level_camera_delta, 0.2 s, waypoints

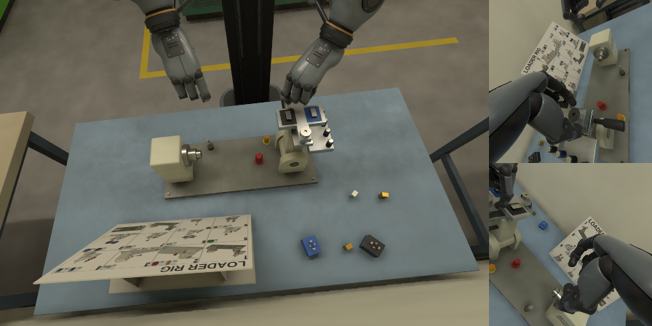R -132 434 370, 0 100 0, 35 0 -94, 17, tips 17 23 107, 26 69 109, 6 44 75, -13 40 66. L 105 473 380, 0 100 0, 70 0 71, 19, tips 17 -22 124, 26 -71 125, 6 -44 75, -13 -40 67. Base. Camera 752, -5 92 40, 100 5 0

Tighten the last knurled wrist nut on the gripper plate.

R500500500500500500499t500500500i500500500m500500499r500500500 L500501500500500500492t500494500i500504500m500500500r500500500 B500500500
